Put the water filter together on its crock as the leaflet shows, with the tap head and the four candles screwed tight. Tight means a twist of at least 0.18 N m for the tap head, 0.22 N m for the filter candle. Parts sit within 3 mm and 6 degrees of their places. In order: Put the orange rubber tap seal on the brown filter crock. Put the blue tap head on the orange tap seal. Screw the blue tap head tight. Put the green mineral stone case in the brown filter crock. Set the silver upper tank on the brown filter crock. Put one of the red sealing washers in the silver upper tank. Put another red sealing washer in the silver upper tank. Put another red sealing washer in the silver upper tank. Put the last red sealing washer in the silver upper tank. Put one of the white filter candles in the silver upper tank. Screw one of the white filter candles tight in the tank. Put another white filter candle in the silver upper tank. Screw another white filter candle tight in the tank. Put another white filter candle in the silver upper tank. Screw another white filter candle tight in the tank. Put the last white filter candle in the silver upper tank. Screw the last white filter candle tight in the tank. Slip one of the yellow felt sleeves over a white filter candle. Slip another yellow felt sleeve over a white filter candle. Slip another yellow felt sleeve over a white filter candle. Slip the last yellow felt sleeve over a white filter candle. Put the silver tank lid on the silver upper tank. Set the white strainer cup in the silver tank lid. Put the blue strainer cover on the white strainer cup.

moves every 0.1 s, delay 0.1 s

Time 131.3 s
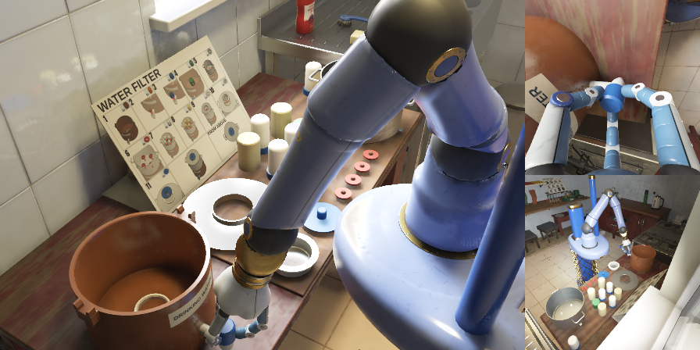C538 R484680377470595504536516408031t500478646i520511646m479512646e538547365

R498499499500517501500t500512495i483492493m517491492e482494534
R498499499500516500500e488498520
R498500499500516500500
R499500499500517500500
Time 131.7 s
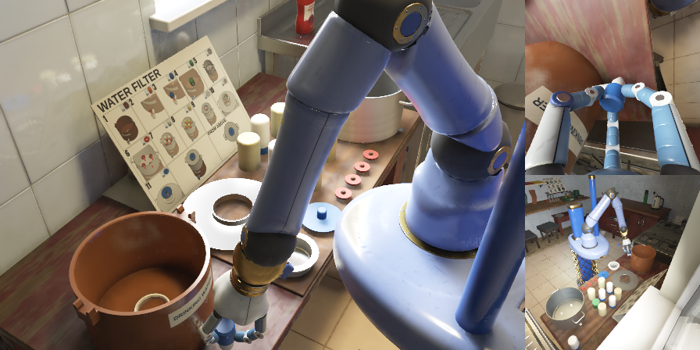C538 R484680377472595512511516402031t500478646i521511646m480513646e531545378

R499500499500517500500i482493492m515490492
R499500499500517500500
R499500499500516500500
R498500499500516501500t500510496i484495494m513491494
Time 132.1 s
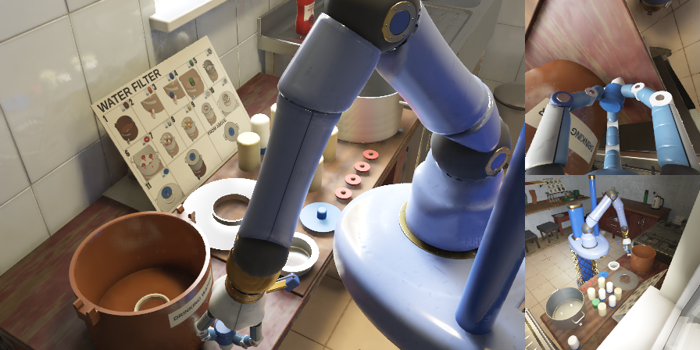C538 R484680377476595519486516402030t500478646i521511646m480512646e529546379

R498500499500516501500t500511495i483495493m515490493
R498500499500517500500t500512494i482494492
R499500499500517500500
R499500499500516501500
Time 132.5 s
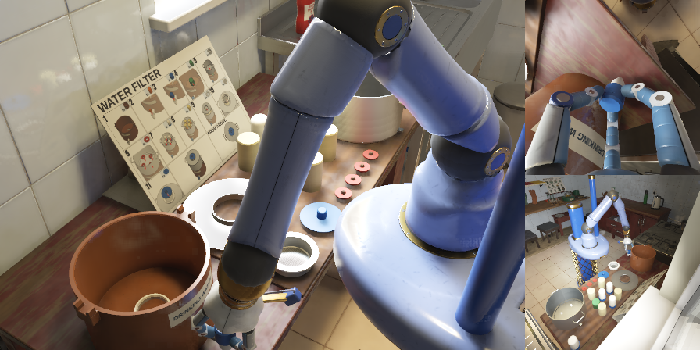C538 R484680376482595524462516409030t500477646i521511646m480512646e527547379

R499500500500516501500
R499499500500516500500
R499499500501513500500
R499499500501510500500
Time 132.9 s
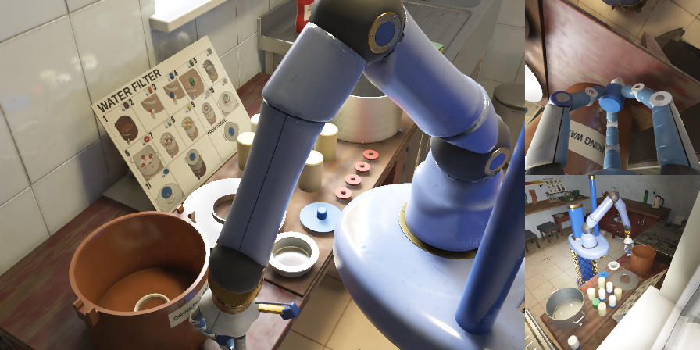C538 R484680376488595528441516420030t500477646i520511646m479512647e525549379

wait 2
Rt500509497i488496496m512493495
Rt500503499i496499499m504498499
Rt500499500i501500500m499500500
Rt500499500i501501500m499501500
Rt500498500i501501500m498501500
